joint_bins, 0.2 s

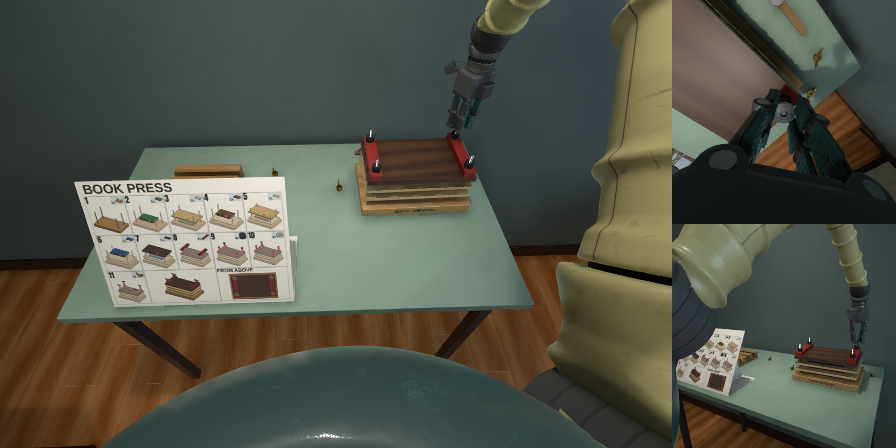R joints 134 20 -14 86 -4 -45 -36, 787 -542 197, 0 0 -100, 26 -97 0, 22. Torso joints 681. Head -14 52. Camera 123 -20 722, 60 -15 -78, -25 -97 0

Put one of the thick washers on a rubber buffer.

126 129 128 128 128 129 128 0 128 128 128
